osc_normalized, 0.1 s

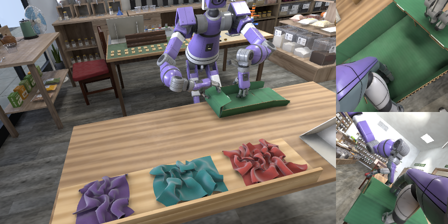R 560 -151 76, 1 60 -80, 2 80 60, 51, tips 15 14 125, 21 80 125, 4 80 125, -12 81 122. L 504 20 34, -52 -4 -85, -85 -6 53, 60, tips 15 -7 125, 21 -80 126, 4 -83 125, -13 -80 122. Base. Camera 1519 -514 658, -82 9 -57, 16 98 -7

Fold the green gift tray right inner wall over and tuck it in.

[0.000, 0.003, -0.021, -0.081, 0.002, 0.000, -0.07, 0.000, 0.000, 0.000, 0.000, 0.000, 0.000, 0.000, 0.000, 0.000, 0.000, 0.000, 0.000, 0.000, 0.000, 0.000, 0.000, 0.000, 0.000, -0.28, 0.000, 0.000, 0.000, 0.000, 0.000, 0.000, 0.000, 0.000, 0.000, 0.000, 0.000, 0.000, 0.000, 0.000, 0.000]
